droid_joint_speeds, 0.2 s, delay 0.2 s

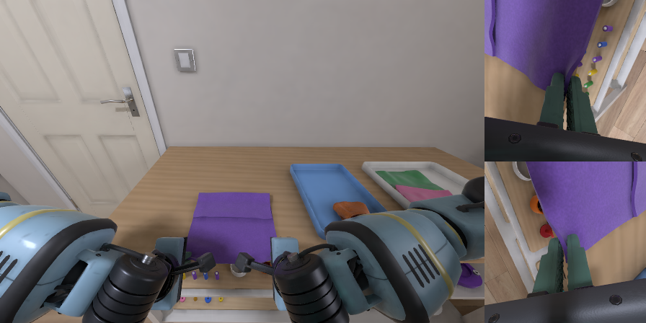R joints 126 28 -106 134 44 -90 21, 458 -83 771, 60 2 -80, 80 0 60, 7. L joints 139 36 -120 140 43 -78 23, 459 142 770, 60 -2 -80, -80 1 -60, 6. Torso joints 270. Base. Head 0 32. Camera 244 0 1192, 85 0 -53, 0 -100 0

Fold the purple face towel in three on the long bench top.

[0.01, 0.01, 0.01, 0.01, 0.02, 0.00, -0.01, 0.98, 0.02, 0.01, 0.02, 0.00, 0.03, 0.00, -0.02, 0.99, 0.000, 0.000, 0.000, 0.00, 0.00, 0.00]
